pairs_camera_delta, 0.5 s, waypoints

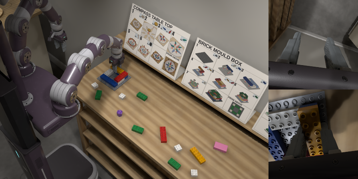R -112 -133 2002, -2 65 76, 66 -56 50, 31. L -477 -272 1989, -2 67 74, -85 -41 34, 48. Base. Camera 1448, 2 -66 -75

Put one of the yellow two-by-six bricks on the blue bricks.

R: position x=+0 y=+0 z=+0 rotation rx=-0.1 ry=-0.1 rz=+0.0 grip=+17 | L: position x=+0 y=+0 z=+0 rotation rx=+0.0 ry=+0.1 rz=-0.1 | base forward=+0 left=+0 turn_left=+0.0
